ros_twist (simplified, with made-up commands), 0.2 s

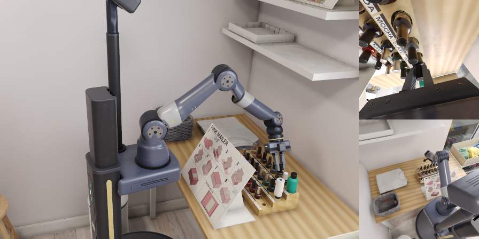R 585 -258 137, -7 -52 -85, 99 -14 0, 19. Base. Camera -482 -1271 1034, 42 80 -44, 89 -45 4

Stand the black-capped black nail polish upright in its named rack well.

twist: {linear: {x: -0.005, y: 0.000, z: -0.022}, angular: {x: 0.00, y: 0.00, z: 0.00}}
gripper: {position: 0.014}
cmd_vel: {linear: {x: 0.000, y: 0.000}, angular: {z: 0.00}}
